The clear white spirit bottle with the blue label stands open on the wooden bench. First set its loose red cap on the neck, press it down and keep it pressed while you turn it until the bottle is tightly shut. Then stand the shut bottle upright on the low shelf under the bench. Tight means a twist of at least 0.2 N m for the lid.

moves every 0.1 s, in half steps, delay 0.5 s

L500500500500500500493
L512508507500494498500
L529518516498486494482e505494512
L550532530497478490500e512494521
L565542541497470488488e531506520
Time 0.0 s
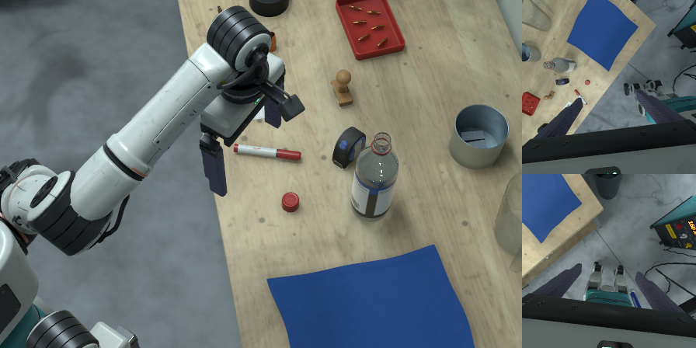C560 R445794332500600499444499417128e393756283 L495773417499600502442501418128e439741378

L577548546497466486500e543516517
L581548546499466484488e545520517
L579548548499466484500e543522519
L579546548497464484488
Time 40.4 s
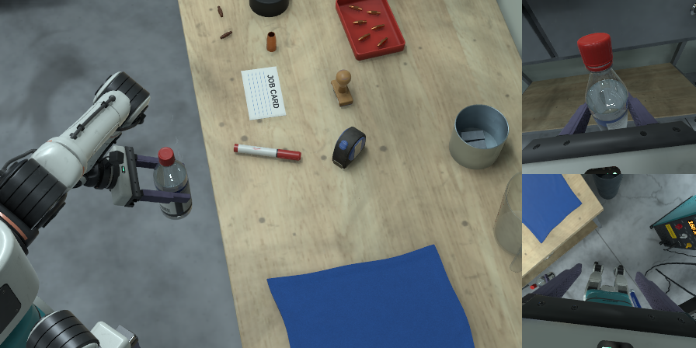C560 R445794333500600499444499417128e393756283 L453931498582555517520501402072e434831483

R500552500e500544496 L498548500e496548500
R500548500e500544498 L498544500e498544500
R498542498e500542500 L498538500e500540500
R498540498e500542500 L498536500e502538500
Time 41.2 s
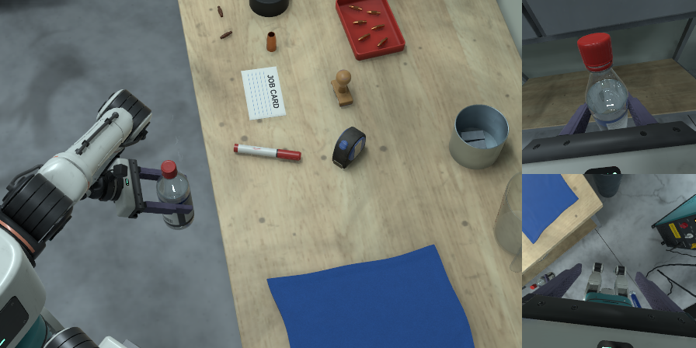C560 R445810333500600499444499417128e393771283 L453946498582555517520501402072e433846482

R498538500e500540500 L500536500e500536502
R500540498e500540500 L498538500e500538502
R500542498e500542500 L498538500e500540500
R500540500e500540500 L500536498e502538500
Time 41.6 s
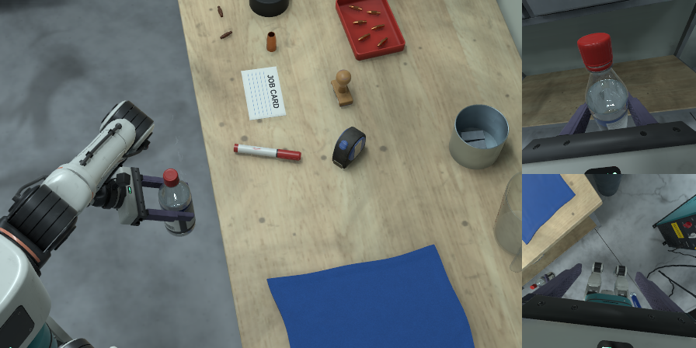C560 R445819333500600499444499417128e393780283 L453956498582555517520501402072e433855482

R500538500e500538500 L500534500e502536500
R498538500e500538500 L498534500e502536500
R498538498e500540500 L498534500e502536500
R500538498e500540500 L498536500e502538502
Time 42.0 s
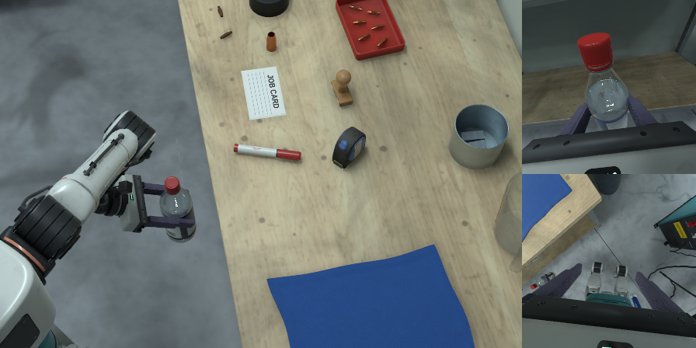C560 R445828333500600499444499417128e393789283 L453965498582555517520501402072e433864483

R500540498e500540500 L500538500e500538502
R500540500e500540502 L500536500e502538500
R500538500e500540502 L500534500e502536500
R498534500e500536504 L500530500e504532502
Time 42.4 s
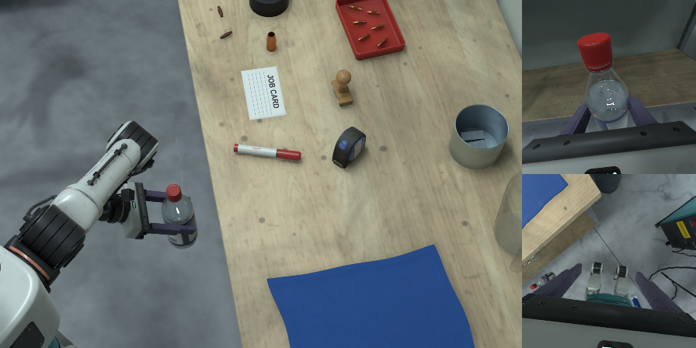C560 R445837333500600499444499417128e393797283 L453973498582555517520501402072e433873482

R498524500e498530504 L498522500e506526502
R500514500e500518504 L500510500e504516500
hold
hold
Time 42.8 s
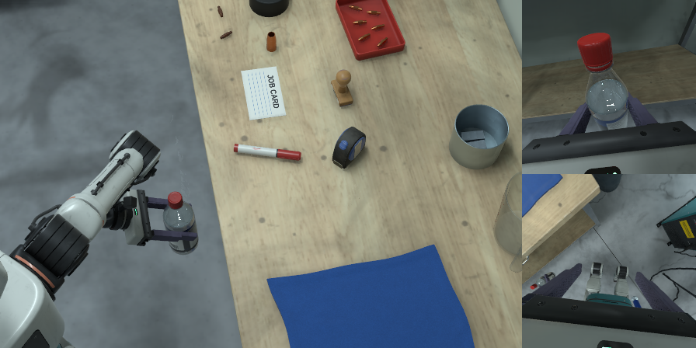C560 R445845333500600499444499417128e393806283 L454982498582555517520501402072e433882483

hold
hold
hold
L520504503500496500500
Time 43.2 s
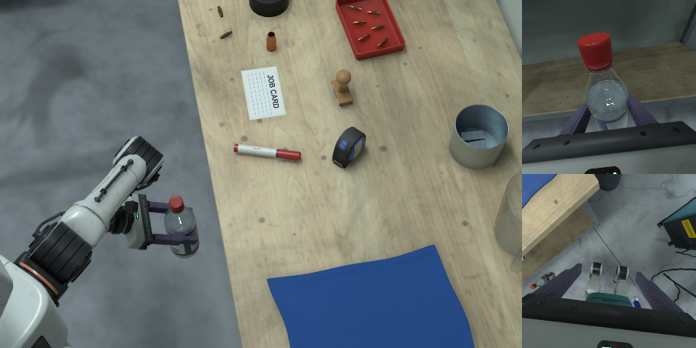C560 R445849333500600499444499417128e393810284 L454985498582555517520501402072e434885483

L543510509500492500500
L571516515500488500500e512490501
L583524520500486500500e504492502
L591526521500484500500e504498500
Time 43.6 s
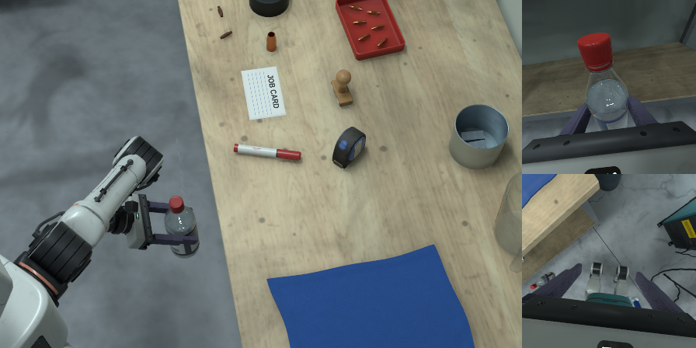C560 R445849333500600499444499417128e393810283 L454985498582555517520501402072e434886483

L589526519500484502500e504504498
L593524517500484500500e502510494
L591524519500484500500e501520490
L589528519500484500500
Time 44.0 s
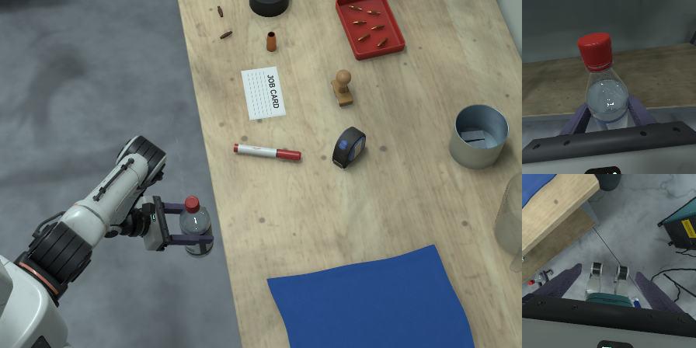C560 R445849333500600499444499417128e393811283 L467990501580555524528501404072e436884483

L585532518498486500500
L571536513498490500500e496550474
L552538508e488554471
L532534504500498502500
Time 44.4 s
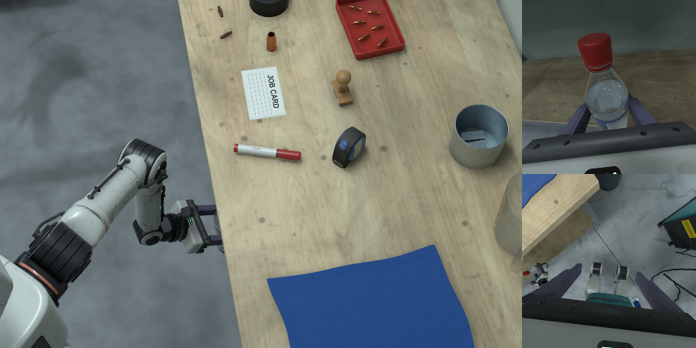C560 R445849333500600499444499417128e393810283 L487996506576555534540502408072e436887481

L522524502
R498500498 L510512501
hold
hold
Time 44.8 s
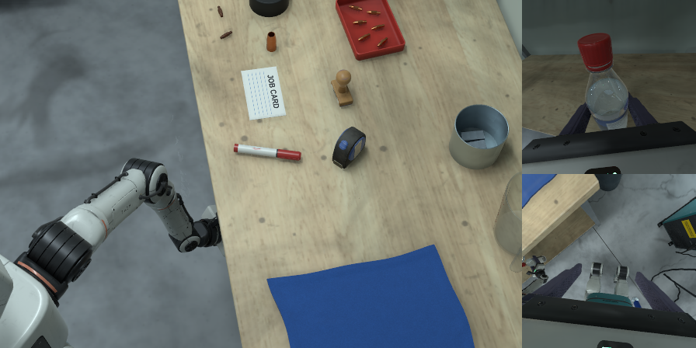C560 R445849333500600499444499417128e393811283 L503999509574555540547501412072e435898475

hold
hold
L502500500
L502506500
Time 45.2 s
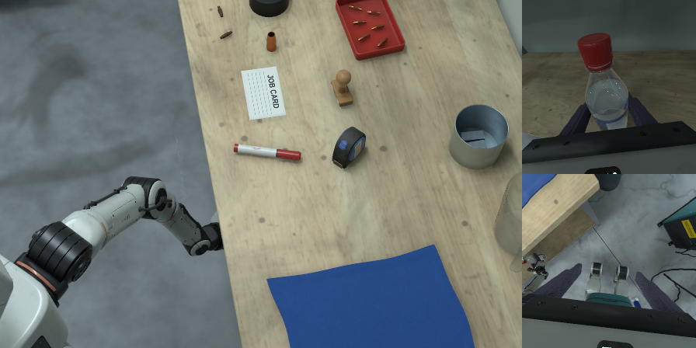C560 R445849333500600499444499417128e393811283 L506999509573556540547501412072e435903471

L500508498
L498508500
L500508500
L500508500
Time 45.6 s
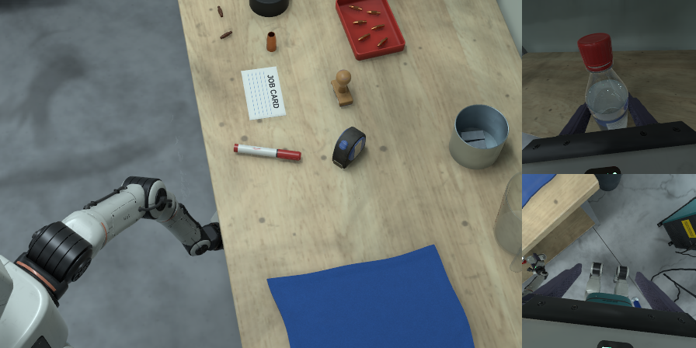C560 R445849333500600499444499417128e393811283 L506999510573555540547501412072e435903471

L498496498
L496498498
hold
hold
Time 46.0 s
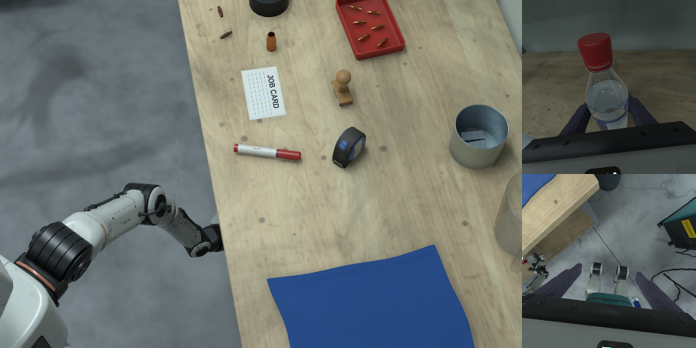C560 R445849332500600499444499417128e393811283 L506999510573555540547501412072e434906468

hold
L500496500
L500498500500500498538
hold
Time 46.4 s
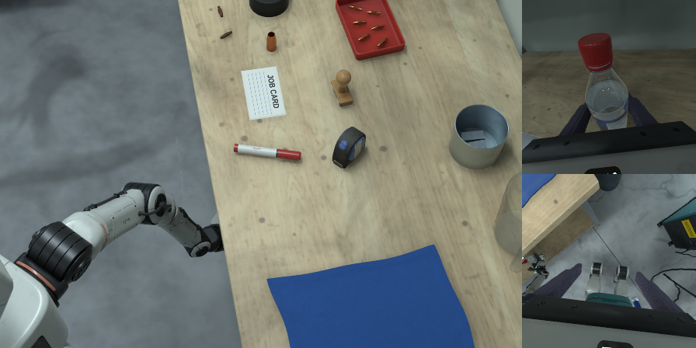C560 R445849332500600499444499417128e393811283 L506999509573556540547501412071e434906469

L500498500500500500500
hold
L498504498
hold
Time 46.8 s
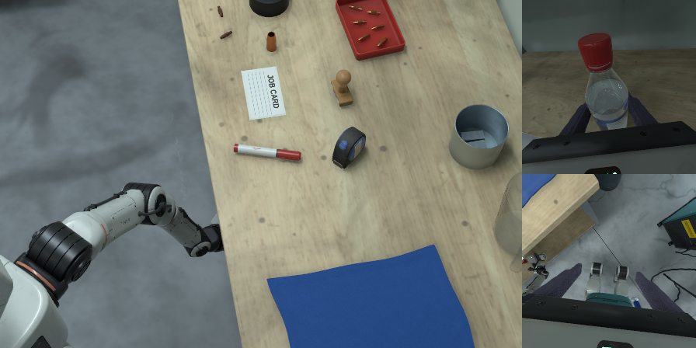C560 R445849333500600499444499417128e393811283 L506999509573555540547501412071e434906469

L494500496
L479494488
L461484481
L444478472
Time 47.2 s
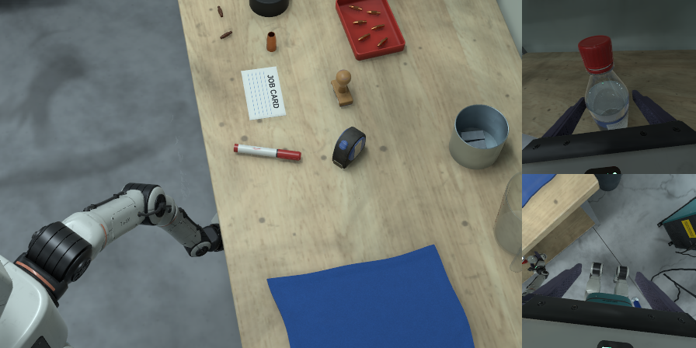C560 R445849332500600499444499417128e393811283 L506999509573555540547501412109e434906469

L432474465
L429472463
L434472465
L446478472
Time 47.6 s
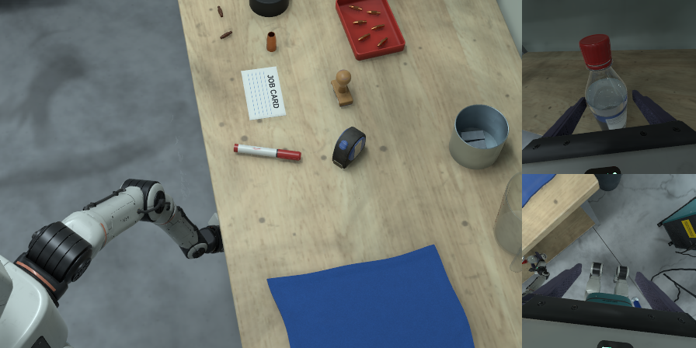C560 R445849332500600499444499417128e393811283 L502999507573555540547501412109e433902472

L461484481
L481492491
hold
hold
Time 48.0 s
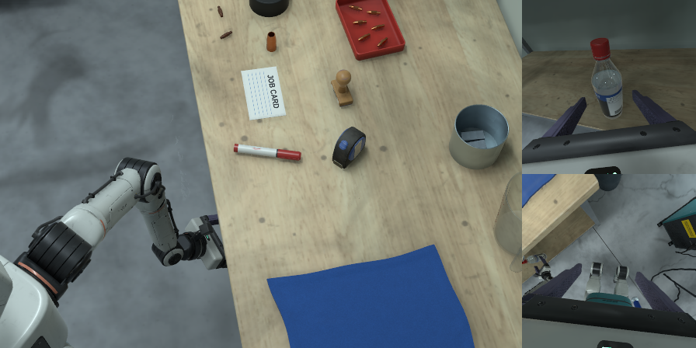C560 R445849332500600499444499417128e393811283 L487999499573555540547501412109e432894479

hold
hold
hold
hold
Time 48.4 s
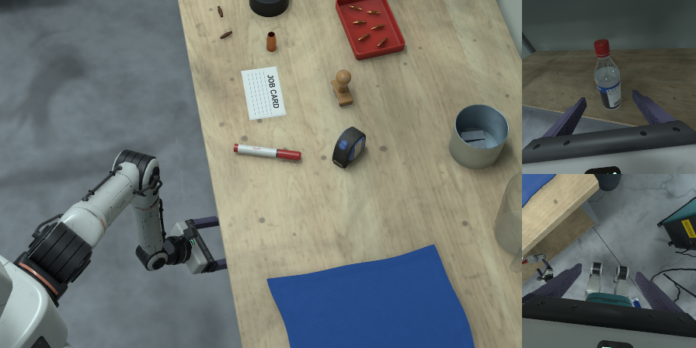C560 R445849332500600499444499417128e393811283 L482999497573555540547501412109e432892480

hold
hold
hold
hold
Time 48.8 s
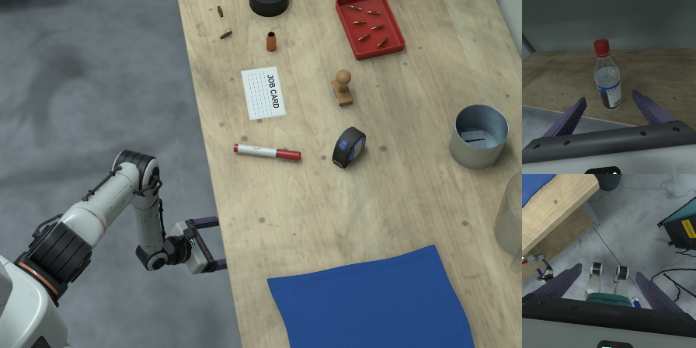C560 R445849332500600499444499417128e393811283 L482999497573555540547501412109e432893480

hold
hold
hold
hold
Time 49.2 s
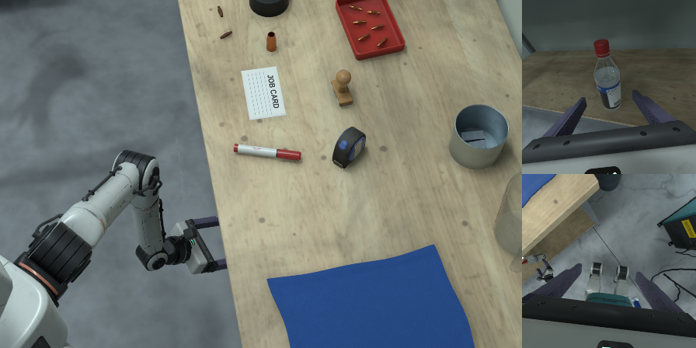C560 R445849332500600499444499417128e393811283 L482999497573555540547501412109e432893480

done
